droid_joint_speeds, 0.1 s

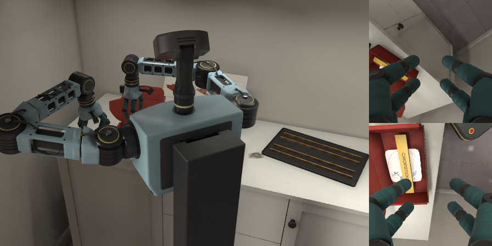R joints 94 9 -89 69 93 -93 -80, 525 -11 224, 0 0 -100, -76 65 0, 48, tips 18 -32 131, 19 32 131, -19 33 131, -19 -32 131. L joints 110 69 -95 130 101 -83 -30, 392 188 265, 14 -17 -98, 3 99 -17, 28, tips 19 22 131, 19 -22 131, -19 -23 131, -19 22 131. Torso joints 816. Base. Camera -878 482 1056, 76 -40 -51, -46 -89 1

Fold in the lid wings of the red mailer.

[0.00, 0.03, 0.00, 0.03, 0.00, 0.00, 0.00, 0.57, 0.000, 0.000, 0.000, 0.000, 0.000, 0.000, 0.000, 0.000, 0.000, 0.000, 0.000, 0.000, 0.00, -0.03, 0.00, 0.00, 0.00, 0.00, 0.03, 0.75, 0.000, 0.000, 0.000, 0.000, 0.000, 0.000, 0.000, 0.000, 0.000, 0.000, 0.000, 0.000, 0.000, 0.041, 0.177, -0.35]
